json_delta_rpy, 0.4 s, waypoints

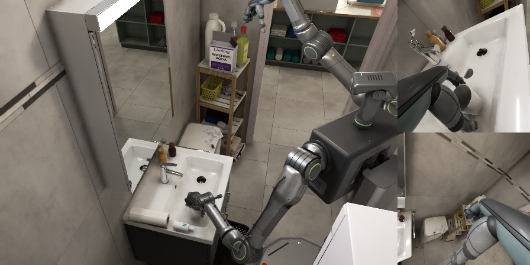R 708 50 947, 0 0 -100, 100 0 0, 114, tips 18 -13 147, 25 124 148, 5 125 149, -15 125 145, -33 123 122. L 461 519 71, 0 0 -100, -100 -1 0, 88, tips 18 -3 148, 28 -109 149, 8 -109 149, -12 -48 79, -26 -47 71. Camera -412 1007 1532, 65 -37 -66, -50 -87 -1

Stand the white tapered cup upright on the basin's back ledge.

{"right": {"position": {"x": 0.0, "y": 0.2, "z": 0.0}, "rotation": {"roll": 0.1, "pitch": 0.0, "yaw": 0.0}}, "left": {"position": {"x": -0.3, "y": -0.2, "z": -0.4}, "grip": 0.68, "thumb": {"thumb_x": 0.0, "thumb_y": -6.0, "thumb_z": 0.0}, "index": {"index_x": 0.0, "index_y": 4.0, "index_z": 0.0}, "middle": {"middle_x": 0.0, "middle_y": 5.0, "middle_z": 0.0}, "ring": {"ring_x": 0.0, "ring_y": 0.0, "ring_z": 0.1}, "little": {"little_x": 0.3, "little_y": 0.0, "little_z": 0.1}}}
